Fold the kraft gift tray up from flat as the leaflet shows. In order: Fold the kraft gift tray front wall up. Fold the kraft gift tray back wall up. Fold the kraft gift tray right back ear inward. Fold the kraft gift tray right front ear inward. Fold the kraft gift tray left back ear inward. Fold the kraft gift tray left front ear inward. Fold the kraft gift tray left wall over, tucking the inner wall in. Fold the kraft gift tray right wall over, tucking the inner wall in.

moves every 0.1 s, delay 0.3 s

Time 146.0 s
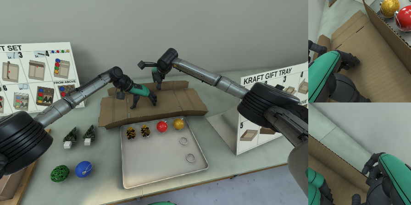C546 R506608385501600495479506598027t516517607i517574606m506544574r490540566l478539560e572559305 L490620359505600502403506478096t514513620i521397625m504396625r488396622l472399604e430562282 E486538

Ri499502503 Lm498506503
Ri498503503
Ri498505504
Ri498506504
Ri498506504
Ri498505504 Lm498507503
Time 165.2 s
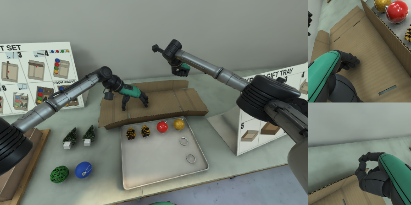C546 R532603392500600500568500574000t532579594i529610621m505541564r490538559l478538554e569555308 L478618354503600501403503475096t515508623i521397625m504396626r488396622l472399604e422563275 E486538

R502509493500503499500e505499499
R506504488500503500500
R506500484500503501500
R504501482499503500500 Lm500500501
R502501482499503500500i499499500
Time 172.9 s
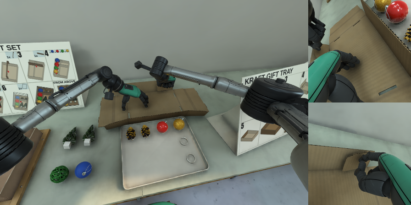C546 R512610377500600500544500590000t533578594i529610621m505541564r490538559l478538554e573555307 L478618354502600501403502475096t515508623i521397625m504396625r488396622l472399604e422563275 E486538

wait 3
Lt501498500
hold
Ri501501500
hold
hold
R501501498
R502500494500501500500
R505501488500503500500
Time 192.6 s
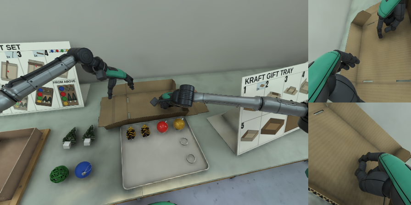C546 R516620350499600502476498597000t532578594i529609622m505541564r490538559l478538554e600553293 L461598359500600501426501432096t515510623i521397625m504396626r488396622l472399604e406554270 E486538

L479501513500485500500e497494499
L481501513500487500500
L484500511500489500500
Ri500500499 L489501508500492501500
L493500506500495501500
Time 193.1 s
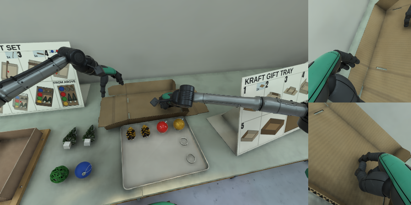C546 R516620350499600502476498597000t532578594i529609622m505541564r490538559l478538554e600552292 L450598365500600501448501415096t515510623i521397625m504396626r488396622l472399604e403552268 E486538

hold
L499501501
Ri500501500
hold
Lt501500500i500501501
Ri500500501 Lt516492502i501494498m500497500
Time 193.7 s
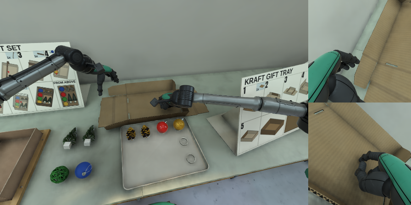C546 R516620350499600502475498597000t532578594i529611620m505541564r490538559l478538554e600553293 L447598367500600501455500411096t515510623i521397625m504396626r488396622l472399604e403552269 E486538

Lt547463497i502481491m500483497r499492498l499497498
Ri500498501 Lt558433480i504467479m500466489r497478491l496494497
Ri500498501 Lt537415460i505470477m500464484r496473487l491484488
Ri500497501 Lt496422455i503482485m500471481r497477486l490482485
Lt481451470m500485488r497480484l492485485
Lt489481487i501496496r499492493l496494494
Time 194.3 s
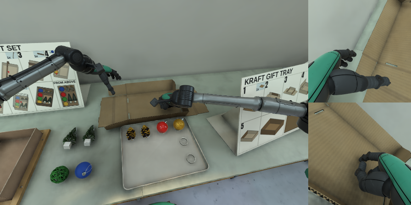C546 R516620350499600502475498597000t532578594i529611621m505541564r490538559l478538554e600553293 L447598367500600501455500411076t572462613i524371611m504369619r486380616l470396603e403552269 E486538

Ri500497502 Lt496497499i501500500m500507506r500500499l498497497
Lt495508510i502512511m501554523r502530518l500507505
Lt486514516i502520516m501600499r505580511l506544516
Ri500499501 Lt477518515i501528518m501595456r507597470l514577494
Ri500499500 Lt479514508i501518511m501553443r505568443l515569458
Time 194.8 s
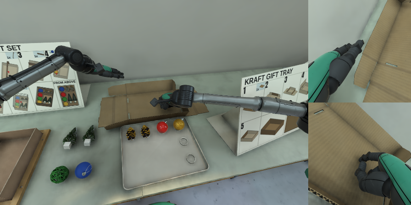C546 R516620350499600502476498597000t532578594i529611621m505541564r490538559l478538554e600553293 L447598367500600501455500411029t562401577i527358600m504355610r483362604l461381590e403552269 E486538

Ri500498500 Lt486507503i500511506r503523452l516531450
R501506500 Lt494503500i500505502l505503472
Ri500497501 Lt498502501m500500494l500500493
Ri500496501 Lt500502500m500499495r500499495l500500497
L498501503500499500500r499498496
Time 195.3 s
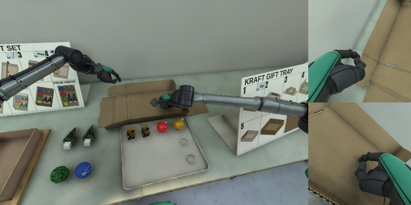C546 R516620351499600502476498597000t532578594i529611621m505541564r490538559l478538554e600553293 L447598367500600501455500411000t534420595i529389621m505461569r491464564l478463558e403552269 E486538

L496501506
Ri499496502 L492503509500498499500t499500500
Ri499495502 L489505512499497499500
L486508513499497500500
L486509513500497500500
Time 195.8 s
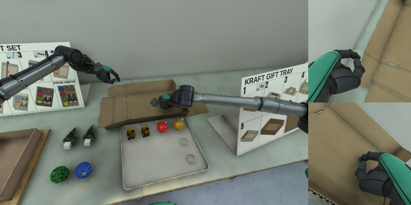C546 R516620351499600502476498597000t532578594i529611621m505541564r490538559l478538554e600553293 L445599369500600500457501410000t533422595i529390621m505460564r490462559l478462555e404552269 E486538

L489511510500497500500
L492512507500497500500
Ri500495502 L496515504
L498517501501498500500
L500519499
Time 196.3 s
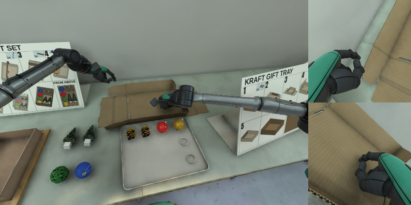C546 R516620351499600502476498597000t532578594i529610621m505541564r490538559l478538554e600553293 L439604375501600499462500408000t533422595i529390621m505460564r490462559l478462555e409553272 E486538

L501519498500499500500
L502513495
L503504490
L502500484e482499489
Ri499494502 L502499480
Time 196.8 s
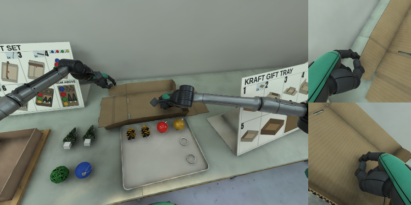C546 R516620351499600502476498597000t532578594i529610621m505541564r490538559l478538554e600553293 L439612374501600500464500407000t533422595i529390621m505460564r490462559l478462555e409557271 E486538

R501506499 L503498481
L505498482
L506497483
L507498484
L509499485i501501501
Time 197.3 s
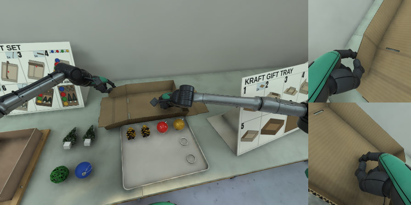C546 R516620351499600502476498597000t532578594i529610621m505541564r490538559l478538554e600553293 L441611364501600500464501407000t533422595i528390621m505460564r490462559l478462555e400557264 E486538

L511500487
L514500489i501502501
Ri500494503 L515500492
L517500495
L518501498
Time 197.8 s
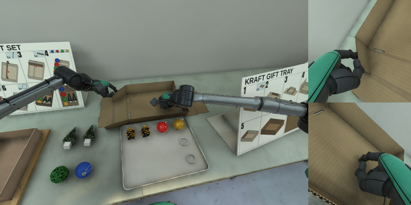C546 R516620351499600502476498597000t532578594i529610621m505541564r490538559l478538554e600553293 L445611357501600500464501407000t533422595i529390621m505460564r490462559l478462555e396558260 E486538

Ri500496502 L518501499
L518500501e507498508
Ri499495502 L519499505
L518499508i500499500
Ri500495501 L517501510
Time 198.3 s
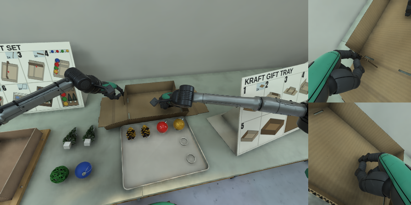C546 R516620351499600502476498597000t532578594i529610622m505541564r490538559l478538554e600553293 L456611354501600500464500407000t533422595i529391622m505460564r490462559l478462555e398558262 E486538

L515502512i500499499
Ri500497500 L513502514i501498499
Ri500496501 L511502515i501498499
Ri499495501 L508501515
L506501514
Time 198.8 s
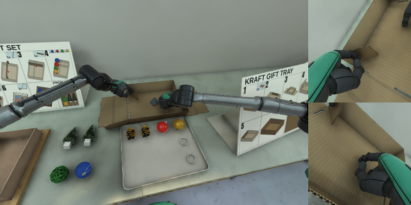C546 R516620351499600502476498597000t532578594i529610621m505541564r490538559l478538554e600553293 L464611360501600500464500407000t533422595i529391622m505460564r490462559l478462555e406558268 E486538

Ri499494502 L503501510
Ri499493502 L501501506
hold
hold
Ri500494502 L500500501i499499499
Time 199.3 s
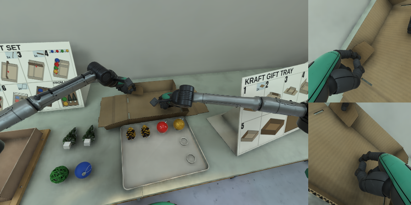C546 R516620351499600502476498597000t532578594i529610621m505541564r490538559l478538554e600553292 L467611366501600500464500407000t533422595i529390622m505460564r490462559l478462555e412558272 E486538

hold
Ri500494503 Li499498499
Ri499494503 Li499499500
Ri499492503 L500501500
Ri499493503 L499501498500499501500i500499500
L498501495
L495500490
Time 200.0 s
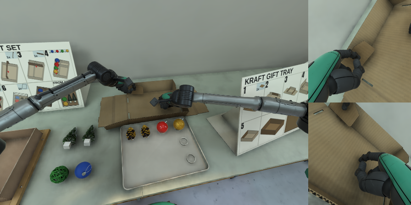C546 R516620351499600502476498597000t532578594i529610621m505541564r490538559l478538554e600553293 L467611366501600500464500407000t533422595i528390621m505460564r490462559l478462555e412558272 E486538

L491500486
Ri499494502 L485498484
L480497485i500501500
Ri500495501 L477494490e481493488
L477491496
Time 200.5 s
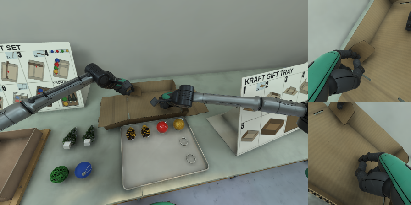C546 R516620351499600502476498597000t532578594i529610622m505541564r490538559l478538554e600553292 L464611360500600500464500407000t533422595i528389621m505460564r490462559l478462555e405559268 E486538

Ri500494502 L480486503
L485484508
L490479511
Ri499493502 L494476512
L499482513500500501500
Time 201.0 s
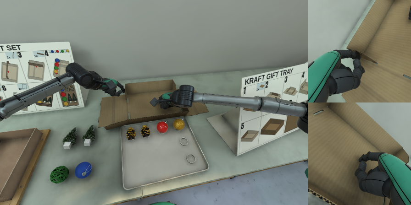C546 R516620351499600502476498597000t532578594i529610621m505541564r490538559l478538554e600553293 L452606358500600500464500407000t533422595i528390621m505460564r490462559l478462555e399555263 E486538

L505490514
L514496515
L522499516
L526501518
L526501519
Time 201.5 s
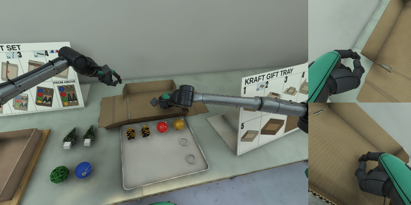C546 R516620351499600502476498597000t532578594i529610621m505541564r490538559l478538554e600553293 L452597364499600500464500407000t533422595i528390621m505460564r490462559l478462555e404552269 E486538

L525502520
L524505521
L523509521
L520512519
Ri499493503 L515514513
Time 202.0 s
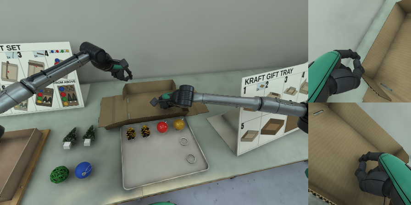C546 R516620351499600502476498597000t532578594i529610621m505541564r490538559l478538554e600553293 L465598374499600500464499407000t533422595i528390621m505460564r490462559l478462555e420551278 E486538

L509516508
L504519503
L502520500
L501516499
L501510499
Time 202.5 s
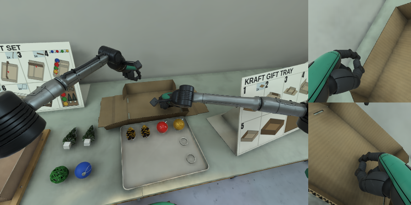C546 R516620351499600502476498597000t532578594i529610622m505541564r490538559l478538554e600553292 L473605381499600500464500407000t533422595i528390621m505460564r490462559l478462555e433553281 E486538

hold
L500501500
Ri500494502
hold
hold
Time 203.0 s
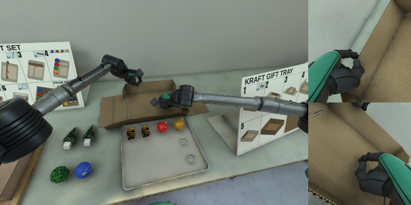C546 R516620351499600502476498597000t532578594i529610622m505541564r490538559l478538554e600553293 L474611381499600500465500407000t533422595i528390621m505460564r490462559l478462555e433555281 E486538

L500500500e497497501
L500500498
Ri499494501 L501499496
L501499494499500499500
L502499493
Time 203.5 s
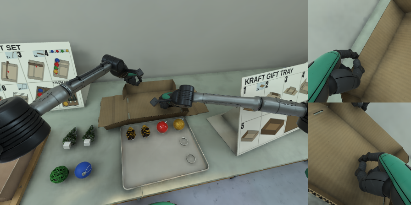C546 R516620351499600502476498597000t532578594i529610622m505541564r490538559l478538554e600553293 L474610380499600500464500407000t533422595i528390621m505460564r490462559l478462555e432554281 E486538

Ri499493502 L502499492
L502500491500501500500
L501500491i501501501
L501500492
Ri499493503 L501501493
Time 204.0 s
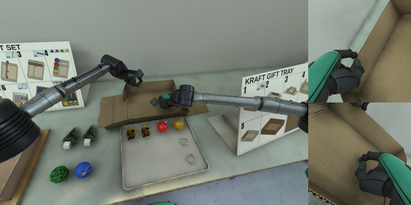C546 R516620351499600502476498597000t532578594i529610621m505541564r490538559l478538554e600553292 L475609376500600500464500407000t533422595i528389621m505460564r490462559l478462555e426555279 E486538

L501501495i501503501
L500501497
Ri499492503 L500501499i500504501
Li500504502
Li500505502
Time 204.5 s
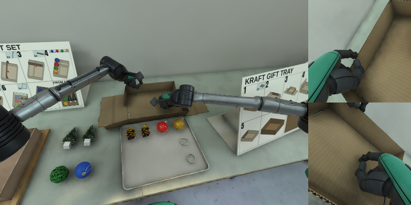C546 R516620351499600502476498597000t532578594i529610621m505541564r490538559l478538554e600553293 L475609373500600500464500407000t533422595i529388621m505460564r490462559l478462555e423556278 E486538

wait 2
L500500505i500505502
L499499509i500505502
L498494512
L498487513
L497476509i500498499
L495469502i500497499
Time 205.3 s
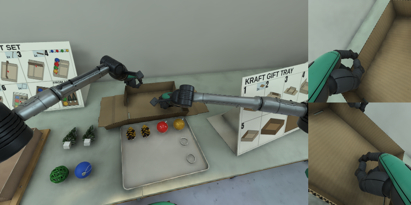C546 R516620351499600502476498597000t532578594i529610621m505541564r490538559l478538554e600553292 L475609375500600500464500407000t533422595i529393623m505460564r490462559l478462555e426555279 E486538

L490476493i500497499
L487488484e473495492
L484494475
L482496466
L481499461
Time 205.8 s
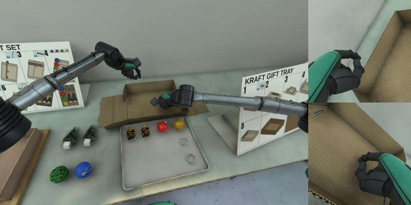C546 R516620351499600502475498597000t532578594i529610621m505541564r490538559l478538554e600553292 L472597375500600500464500407000t533422595i529391622m505460564r490462559l478462555e420550278 E486538

L481500461
L485501463
Ri500493502 L489500465
L491501465
L491502466e478497478
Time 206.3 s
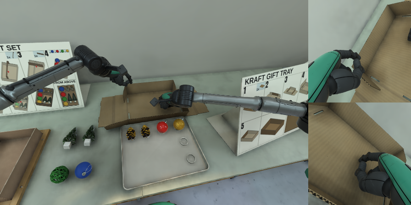C546 R516620351499600502476498597000t532578594i529610621m505541564r490538559l478538554e600553293 L462596356500600501464501407000t533422595i529390622m505460564r490462559l478462555e400552265 E486538

L492502467
L493501467
L494501466
Ri499493503 L495502465
L497502465
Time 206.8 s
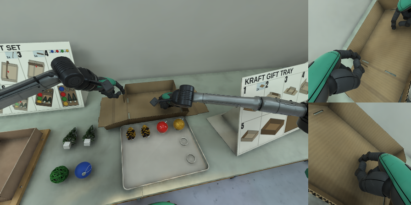C546 R516620351499600502476498597000t532578594i529610621m505541564r490538559l478538554e600553293 L458596339500600501464501407000t533422595i529390622m505460564r490462559l478462555e390552255 E486538

L498503465
L500505464
Ri499494502 L502507462
L502510466
L501513472e494498483
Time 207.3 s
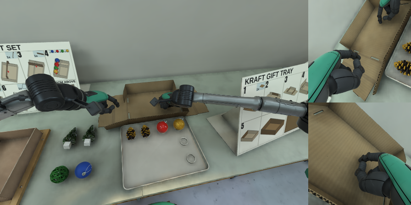C546 R516620351499600502476498597000t532578594i529610622m505541564r490538559l478538554e600553293 L456596318500600501464501407000t533422595i529390622m505460564r490462559l478462555e380551239 E486538

L500518483
Ri500494502 L500521493
L500518498
L500513500
L500506501
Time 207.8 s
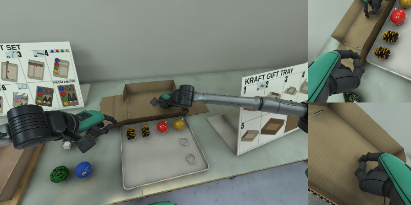C546 R516620351499600502476498597000t532578594i529610622m505541564r490538559l478538554e600553293 L456604303500600500464500407000t533422595i529390622m505460564r490462559l478462555e378552231 E486538

L500502501
hold
Ri499494501
hold
hold
Ri499492502 L500499500
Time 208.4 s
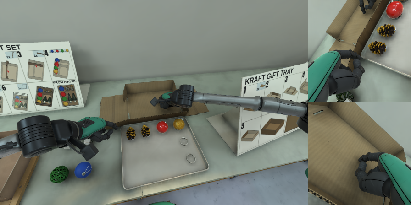C546 R516620351499600502476498597000t532578594i529610622m505541564r490538559l478538554e600553292 L456608303500600500464500407000t533422595i529390622m505460564r490462559l478462555e378553230 E486538

hold
hold
hold
Ri499492503 L499502501
L498505501
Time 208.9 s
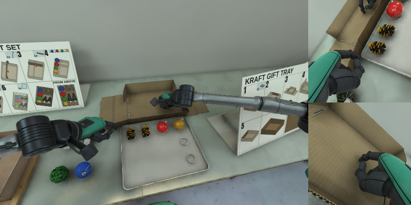C546 R516620351499600502476498597000t532578594i529610620m505541564r490538559l478538554e600553292 L456608302500600500464500407000t533422595i529390622m505460564r490462559l478462555e378553230 E486538

L498506501
Ri499492503 L497505503
L495503508
Ri499491504 L494502514
Ri499492503 L493501519
Ri499492503 L493501521
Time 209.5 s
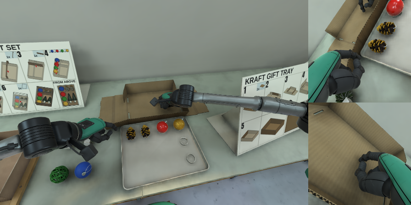C546 R516620351499600502476498597000t532578594i529610621m505541564r490538559l478538554e600553292 L455610303500600500464500407000t533422595i529390622m505460564r490462559l478462555e378554230 E486538

R502507499 L495500521
L498498519500501500500
L500498518
L502498518500501500500i500499499
L505499518500502500500e506499515
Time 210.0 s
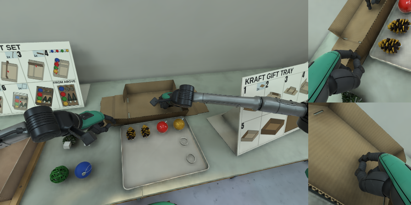C546 R516620351499600502476498597000t532578594i529610622m505541564r490538559l478538554e600553292 L452611313500600500463500407000t533422595i529391622m505460564r490462559l478462555e379554235 E486538

L508500517500503500500i500497499
L511501514500503500500
L513501512500502500500
Ri499493502 L515500511500502500500
L517500510501503500500
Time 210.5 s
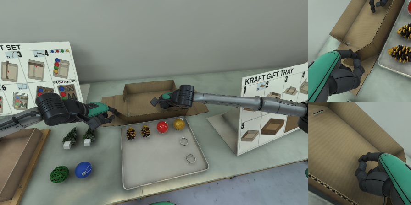C546 R516620351499600502476498597000t532578594i529610622m505541564r490538559l478538554e600553293 L454610322500600499460499408000t533422595i529391621m505460564r490462559l478462555e382555241 E486538

L518500508501503500500
L518500505500503500500
L519500501500503500500
L519500499500503500500i501499499
L518501495500504500500
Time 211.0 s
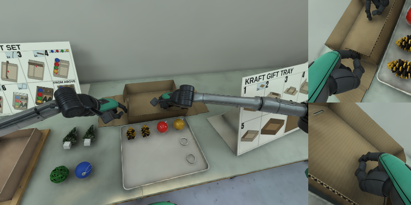C546 R516620351499600502475498597000t532578594i529610621m505541564r490538559l478538554e600553292 L463610327500600500455500411000t533422595i528390621m505460564r490462559l478462555e388557250 E486538

L516501492500504500500
L512501490500503500500
L509501490500502500500i501500500
L507501493
L504501496500501500500
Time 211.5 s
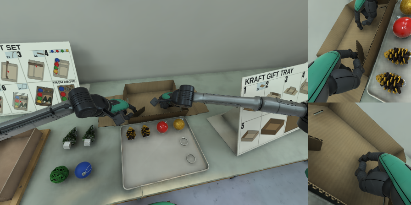C546 R516620351499600502475498597000t532578594i529610621m505541564r490538559l478538554e600553292 L472610325500600500450500414000t533422595i528389621m505460564r490462559l478462555e391559253 E486538

hold
Ri499494502 Li501501501
L501500501
hold
hold
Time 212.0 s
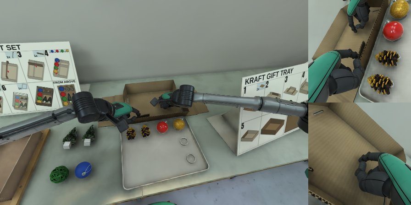C546 R516620351499600502475498597000t532578594i529610621m505541564r490538559l478538554e600553292 L474611322500600500448500414000t533422595i529389621m505460564r490462559l478462555e391560253 E486538

R501506499 Li500501500
hold
L498501502
L496501504499501500500e499495501
L493500508
L490499511500502500500
L487499511500503500500
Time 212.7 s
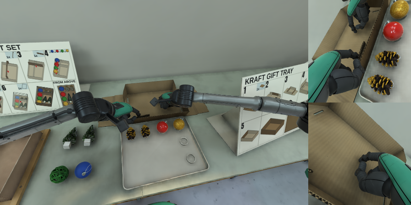C546 R516620351499600502476498597000t532578594i529610621m505541564r490538559l478538554e600553293 L474611322500600500448500415000t533422595i529390621m505460564r490462559l478462555e391559253 E486538

L484498510500504500500
L481497508500505500500
L480496505500506500500
Ri500494503 L481495502500507500500
L483494500500508500500
